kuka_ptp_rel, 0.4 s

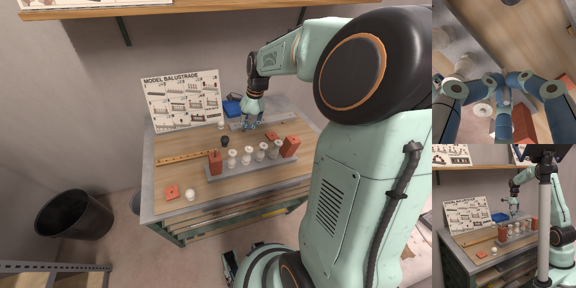R joints 7 15 95 1 63 59, 477 -55 201, 0 1 -100, 40 -91 0, 3, tips 0 -8 146, 9 5 146, -9 5 147. Torso joints 280. Base. Head -14 50. Camera 47 191 646, 62 -16 -77, -24 -97 0

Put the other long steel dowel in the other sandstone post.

PTP_REL {A1 10.61, A2 -1.38, A3 0.03, A4 1.49, A5 1.66, A6 -11.14}
GRIP(0.0)
